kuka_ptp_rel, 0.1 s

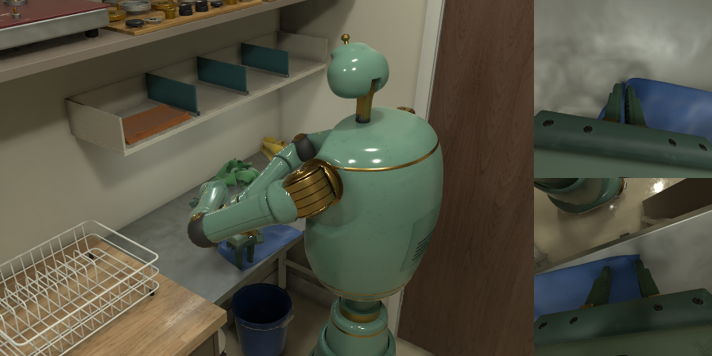R joints 73 -11 -107 73 97 -84 120, 352 122 875, 0 3 -100, 11 99 3, 36. L joints 61 23 -80 80 83 -86 -104, 501 94 875, 12 -11 -99, -11 -99 9, 7. Torso joints 414. Base. Camera -548 1148 1919, 54 -69 -48, -79 -61 -1

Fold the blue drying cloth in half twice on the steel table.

L: PTP_REL {A1 0.00, A2 -0.11, A3 -0.02, A4 -0.04, A5 -0.02, A6 -0.02, A7 0.08}
L: GRIP(7.8)
